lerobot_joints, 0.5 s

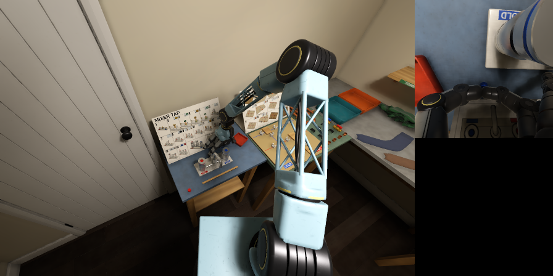R joints 11 53 26 105 -37 31 -79, 688 113 16, -2 5 -100, -47 88 5, 0, tips 0 -14 156, 30 114 166, 0 5 157, -30 116 164. Torso joints 580. Base. Camera 17 204 906, 64 1 -77, 1 -100 0
{"j1.pos": 11.3, "j2.pos": 53.2, "j3.pos": 26.4, "j4.pos": 105.5, "j5.pos": -36.9, "j6.pos": 30.9, "j7.pos": -79.5, "grip.pos": 0, "thumb_x.pos": 0.0, "thumb_y.pos": -13.9, "thumb_z.pos": 156.3, "index_x.pos": 30.3, "index_y.pos": 113.7, "index_z.pos": 165.9, "middle_x.pos": 0.0, "middle_y.pos": 5.0, "middle_z.pos": 157.0, "ring_x.pos": -30.3, "ring_y.pos": 116.5, "ring_z.pos": 163.9, "t1.pos": 579.7, "forward.pos": 0.0, "left.pos": 0.0, "turn_left.pos": 0.0}

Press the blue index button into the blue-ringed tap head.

{"j1.pos": 11.5, "j2.pos": 53.0, "j3.pos": 26.5, "j4.pos": 105.5, "j5.pos": -36.8, "j6.pos": 31.0, "j7.pos": -79.6, "grip.pos": 17, "thumb_x.pos": 0.0, "thumb_y.pos": -28.3, "thumb_z.pos": 158.1, "index_x.pos": 30.3, "index_y.pos": 124.7, "index_z.pos": 156.5, "middle_x.pos": 0.0, "middle_y.pos": 24.3, "middle_z.pos": 159.6, "ring_x.pos": -30.3, "ring_y.pos": 125.1, "ring_z.pos": 157.3, "t1.pos": 579.6, "forward.pos": 0.0, "left.pos": 0.0, "turn_left.pos": 0.0}
